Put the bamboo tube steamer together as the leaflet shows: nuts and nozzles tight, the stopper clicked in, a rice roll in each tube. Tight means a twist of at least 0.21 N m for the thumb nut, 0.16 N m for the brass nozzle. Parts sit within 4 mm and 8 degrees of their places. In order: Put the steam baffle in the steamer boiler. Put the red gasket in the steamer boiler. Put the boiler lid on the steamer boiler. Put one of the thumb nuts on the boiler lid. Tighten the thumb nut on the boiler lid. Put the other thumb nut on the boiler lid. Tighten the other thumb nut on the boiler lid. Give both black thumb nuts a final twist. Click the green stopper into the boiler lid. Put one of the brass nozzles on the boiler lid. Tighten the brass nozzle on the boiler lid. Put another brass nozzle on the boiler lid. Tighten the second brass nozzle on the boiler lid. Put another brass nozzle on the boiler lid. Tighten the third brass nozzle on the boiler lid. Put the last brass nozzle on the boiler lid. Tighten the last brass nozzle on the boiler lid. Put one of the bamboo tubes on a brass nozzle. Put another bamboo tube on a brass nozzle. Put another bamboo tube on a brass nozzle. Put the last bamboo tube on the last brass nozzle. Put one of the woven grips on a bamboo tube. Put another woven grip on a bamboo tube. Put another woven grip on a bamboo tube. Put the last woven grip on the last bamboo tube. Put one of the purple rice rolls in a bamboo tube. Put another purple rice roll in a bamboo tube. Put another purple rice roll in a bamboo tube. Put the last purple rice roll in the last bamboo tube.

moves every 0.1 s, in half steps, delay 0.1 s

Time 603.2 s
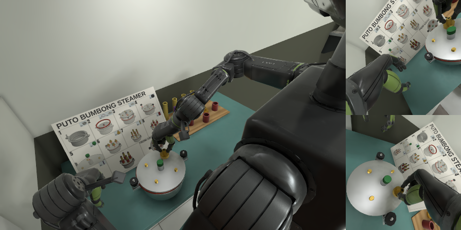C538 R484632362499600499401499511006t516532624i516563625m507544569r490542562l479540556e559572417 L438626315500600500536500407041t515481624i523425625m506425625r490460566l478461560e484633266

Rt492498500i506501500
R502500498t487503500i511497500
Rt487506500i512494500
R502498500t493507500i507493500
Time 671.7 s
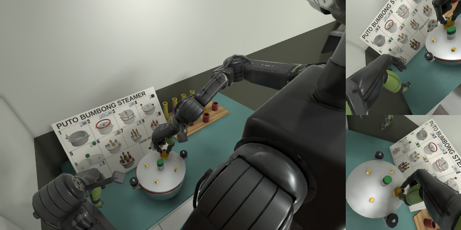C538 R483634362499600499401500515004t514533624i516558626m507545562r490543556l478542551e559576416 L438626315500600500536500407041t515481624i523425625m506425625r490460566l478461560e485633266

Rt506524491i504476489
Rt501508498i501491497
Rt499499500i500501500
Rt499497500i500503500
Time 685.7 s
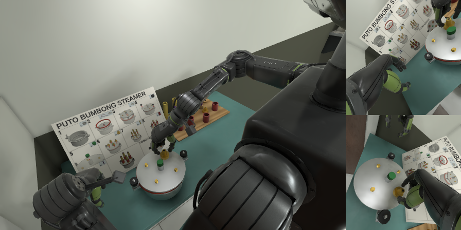C538 R483634362500600499402500481021t513521624i515571625m507543566r490541558l479540553e562572419 L438626315500600500536500407041t515481624i523425625m506425625r490460566l478461560e484634266

Ri500499501m499501506l500499506
Rt501501500i500499500m500500504r500500502
Rm500500502r500500502
Rm500500502r500500502
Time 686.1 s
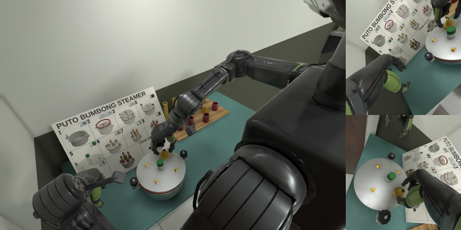C538 R483634362500600499402500481021t514522624i515572626m506543573r490540562l478539559e562572419 L438626315500600500536500407041t515481624i523425625m506425625r490460566l478461560e484634266

Rr500500502
Rr500500502
Rr500500502
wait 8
R504498500500506500500
R504498500500510500500
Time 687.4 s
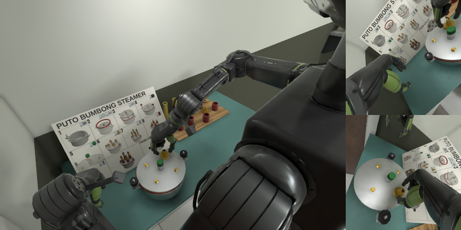C538 R483634362500600499402500481021t515522624i515572625m506543574r490540566l478539559e562572419 L438626315500600500536500407041t515481624i523425625m506425625r490460566l478461560e484634266

R502498498500512500500
R502498498500514500500
R502498500500514502500
R504498500500514502500
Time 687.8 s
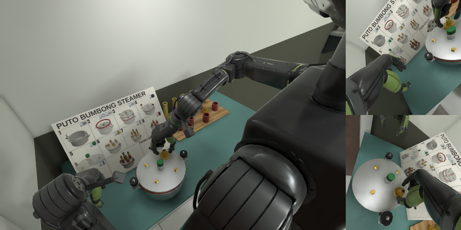C538 R483634362500600499400500490021t515522624i515572625m506543574r490540566l478539559e561573418 L438626315500600500536500407041t515481624i523425625m506425625r490460566l478461560e484634266

R504498500500514500500
R502498500500514500500
R502498500500512500500
R504498500500512500500
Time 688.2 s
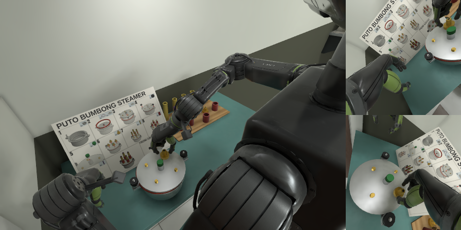C538 R483634362500600499400500501021t515522624i515572625m506543574r490540566l478539559e560575418 L438626315500600500536500407041t515481624i523425625m506425625r490460566l478461560e484634266

R504496500500514500500
R502496500502514500500
R502498500
R502498500500502500500
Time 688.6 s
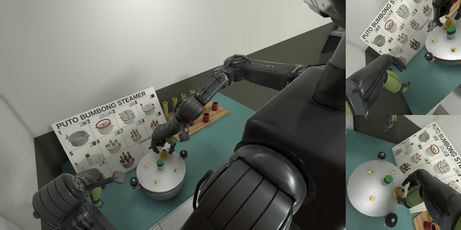C538 R483634362500600499401500511021t515522624i515572625m506543574r490540566l478539559e559576417 L438626315500600500536500407041t515481624i523425625m506425625r490460566l478461560e484634266

hold
hold
Rt500504500i500495500
hold
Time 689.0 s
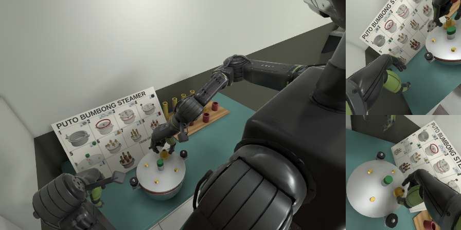C538 R483634362500600499401500512021t515522624i515572625m506543574r490540566l478539559e559576417 L438626315500600500536500407041t515481624i523425625m506425625r490460566l478461560e484634266

Rt500504500i500495500
Rt500504500i500495500
Ri500495500
Rt500504500i500495500
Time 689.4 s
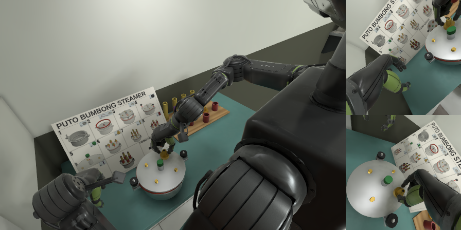C538 R483634362500600499401500511012t515527624i515566626m506543574r490540566l478539559e559576417 L438626315500600500536500407041t515481624i523425625m506425625r490460566l478461560e484634266

Rt500504500i500494500
Rt500504500i500494500
Rt500504500i501494500
Rt500501500i500498499
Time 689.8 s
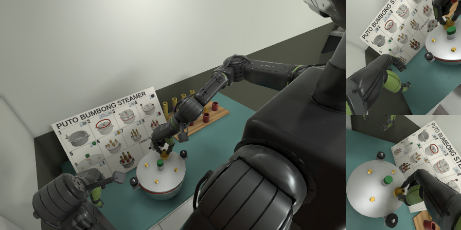C538 R483634362500600499401500511006t515531624i515560626m506543574r490540566l478539559e559576417 L438626315500600500536500407041t515481624i523425625m506425625r490460566l478461560e484634266

Rt501512496i502487495m500500498r500500499l501500499
Rt502524491i504476489m500500497r500500497l501500497
Rt503531486i506469484
Rm500500497r500500497
Rt503530487m500500497r500500497l501500497
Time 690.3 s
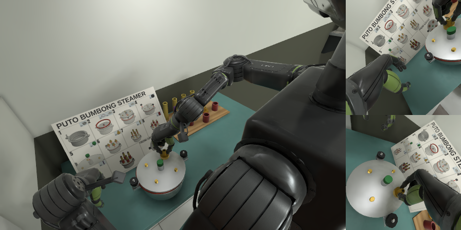C538 R483634362500600499401500512003t515533624i517558625m506543572r490540563l479539557e559576417 L438626315500600500536500407041t515481624i523425625m506425625r490460566l478461560e484634266

Rm500500497
Rm500500497r500500497
Rm500500497r500500497l500500498
hold
Rm500500497r500501498l500501498
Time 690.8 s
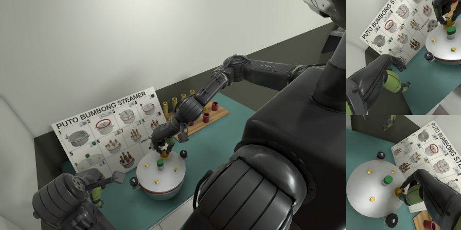C538 R483634362500600499401500511003t515533624i516558625m506544567r491540559l480539554e559576417 L438626315500600500536500407041t515481624i523425625m506425625r490460566l478461560e484634266

hold
hold
Rm500501498r499501499l500501499
hold
hold
Rr500501499l500501499
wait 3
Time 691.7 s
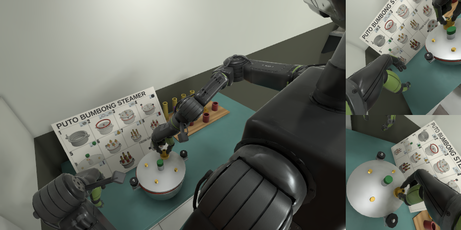C538 R483634362500600499401500511004t515533624i516558625m506545563r490542556l478542551e559576417 L438626315500600500536500407041t515481624i523425625m506425625r490460566l478461560e484634266

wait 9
R504498500500502500500
R504498500500504500500
R502498500500506500500
R502498500500508500500
R504498500500508500500
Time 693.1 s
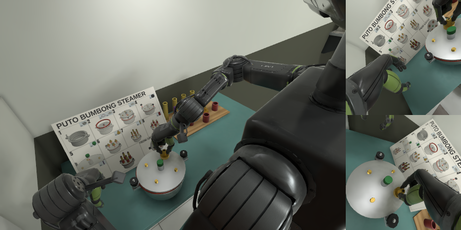C538 R483634362500600499401500515004t514533624i517558625m506545563r490542556l478542551e558576416 L438626315500600500536500407041t515481624i523425625m506425625r490460566l478461560e484634266

R504498500500508500500
R502498500500508500500
R502498500500508500500
R504498500500508500500
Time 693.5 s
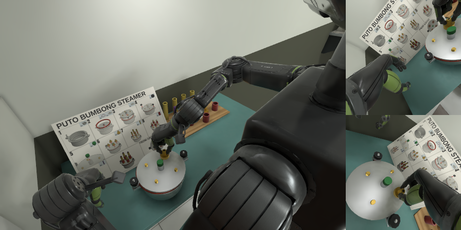C538 R483634362500600499402500521003t513533624i517558625m506545563r490542556l478542551e558577415 L438626315500600500536500407041t515481624i523425625m506425625r490460566l478461560e484634266

R504498500500508500500
R504498500500508500500t506530487r500501500
R504498500500508500500
R504498500502508500500
